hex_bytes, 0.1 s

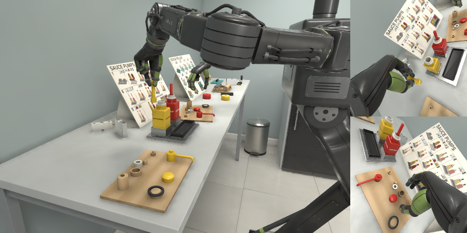R 125 236 1227, -1 100 0, -92 -1 -39, 55, tips 15 12 124, 24 81 125, 6 82 125, -10 40 66, -22 39 60. L -73 137 801, 1 100 0, 54 0 -84, 2, tips 15 -36 124, 24 -53 126, 6 -54 125, -10 -43 56, -22 -42 51. Base. Camera 372, 0 31 95, 100 0 0

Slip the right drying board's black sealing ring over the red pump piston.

78574889C80E80B8006808008008008008008008008008008008008008008008008A27447F9800800800FFF800800800800800800800800800800800800800800800800800800
